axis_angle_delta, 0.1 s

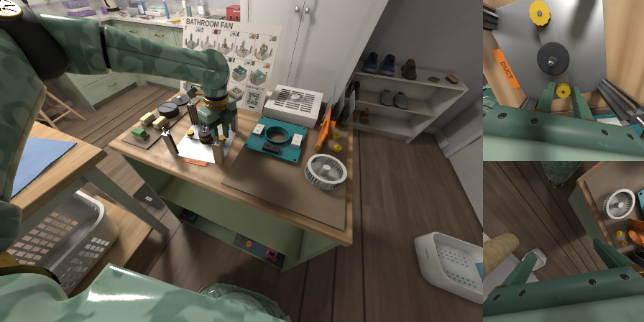R 418 -359 1114, 0 0 -100, 50 87 0, 110. L 559 185 896, 0 0 -100, 88 -48 0, 32. Base. Head 14 51. Camera 185 19 1265, 61 16 -78, 25 -97 0

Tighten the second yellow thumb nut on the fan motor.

right position: 0.0 0.0 0.0
left position: 0.1 0.0 -0.1; rotation: 0.03 0.07 -1.00 0.4; gripper: 2.9
base: 0.0 0.0 0.0
